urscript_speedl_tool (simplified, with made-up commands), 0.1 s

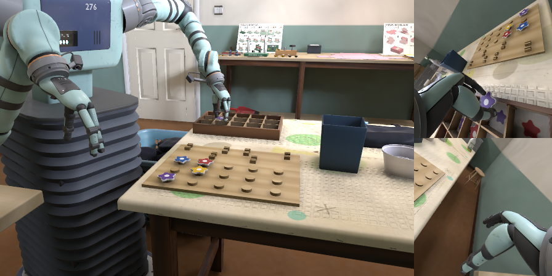R -218 193 545, 0 100 0, 77 0 -64, 81, tips 13 -10 103, 18 89 104, 3 89 105. L 47 300 1097, -1 100 -1, -58 0 82, 21, tips 13 -16 105, 13 -61 105, 6 -38 53. Base. Camera 364, 0 32 95, 100 0 0

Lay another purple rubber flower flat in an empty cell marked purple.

right: speedl(in_tool([0.000, 0.000, 0.000, 0.00, 0.00, 0.00]), a=5)
right: rq_move(0)
right: set_thumb([0.000, 0.000, 0.000])
right: set_index([0.000, 0.000, 0.000])
right: set_middle([0.000, 0.000, 0.000])
left: speedl(in_tool([-0.030, 0.038, 0.010, 0.00, 0.00, 0.00]), a=5)
left: rq_move(234)
left: set_thumb([0.000, 0.000, 0.000])
left: set_index([0.000, 0.000, 0.000])
left: set_middle([0.000, 0.000, 0.000])
set_base([0.000, 0.000, 0.00])
